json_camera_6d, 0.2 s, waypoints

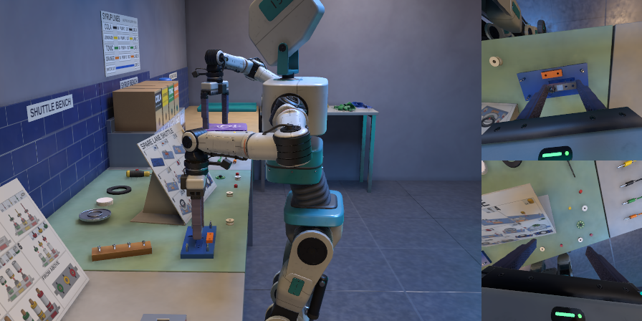R -100 -149 1857, 1 97 24, 51 -21 84, 128. L -121 195 1320, 0 97 24, 1 24 -97, 73. Base. Camera 565, -1 -97 -24
{"right": {"position": [-0.100, -0.149, 1.857], "rotation": [-0.861, -0.116, 0.495, 0.509, -0.210, 0.835], "gripper": 0.128}, "left": {"position": [-0.121, 0.195, 1.320], "rotation": [1.000, -0.005, 0.004, 0.005, 0.243, -0.970], "gripper": 0.073}, "base": [0.000, 0.000, 0.000]}

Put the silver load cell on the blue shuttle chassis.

{"right": {"position": [-0.101, -0.149, 1.857], "rotation": [-0.861, -0.117, 0.495, 0.508, -0.210, 0.835], "gripper": 0.128}, "left": {"position": [-0.120, 0.197, 1.320], "rotation": [1.000, -0.008, 0.000, 0.002, 0.242, -0.970], "gripper": 0.063}, "base": [0.000, 0.000, 0.000]}
